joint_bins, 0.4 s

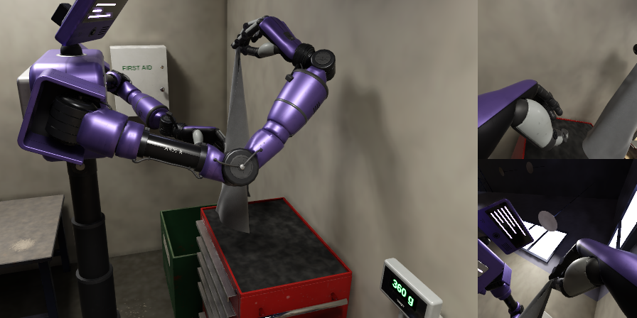R joints 67 11 -22 73 146 -88 -51, 631 -62 893, -53 78 -33, -26 22 94, 0, tips 24 76 217, 38 91 221, 7 87 218, -22 88 213, -48 92 191. L joints 50 73 -86 131 146 22 -17, 614 200 362, 19 -86 -47, -98 -13 -17, 44, tips 26 -47 218, 36 -117 219, 7 -117 219, -22 -118 213, -48 -121 191. Torso joints 793. Camera 160 -1558 1049, 28 89 -36, 95 -30 1

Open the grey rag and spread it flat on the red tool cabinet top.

128 128 128 128 128 128 128 0 128 128 128 128 128 128 128 128 128 128 128 128 128 128 128 128 128 128 128 128 128 128 67 128 128 128 128 128 128 128 128 128 128 128 128 128 128 128 128
